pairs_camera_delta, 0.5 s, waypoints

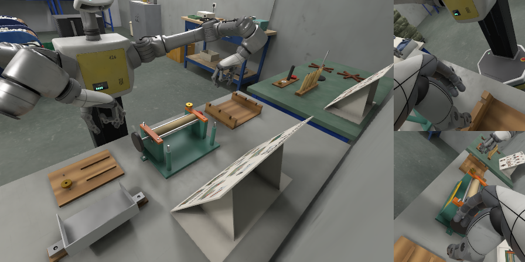R -287 -16 597, -6 78 62, 74 -38 55, 41, tips 14 22 134, 26 80 135, 7 80 135, -11 43 71. L 125 -229 911, -6 78 63, 97 -9 21, 38, tips 14 -23 134, 25 -78 135, 7 -77 135, -11 -44 71. Base. Camera 554, 7 -78 -62

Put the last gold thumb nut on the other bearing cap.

R: position x=-104 y=+72 z=-70 rotation rx=+0.0 ry=-0.4 rz=+0.4 grip=-1 thumb thumb_x=+0 thumb_y=+0 thumb_z=+0 index index_x=+0 index_y=-1 index_z=+0 middle middle_x=+0 middle_y=+1 middle_z=+0 ring ring_x=+0 ring_y=+0 ring_z=+0 | L: position x=-85 y=+45 z=-64 rotation rx=+2.0 ry=-27.5 rz=-21.9 grip=+1 thumb thumb_x=+0 thumb_y=+0 thumb_z=+1 index index_x=+0 index_y=-1 index_z=+0 middle middle_x=+0 middle_y=+0 middle_z=+0 ring ring_x=+0 ring_y=-1 ring_z=+0 | base forward=+0 left=+0 turn_left=+0.0
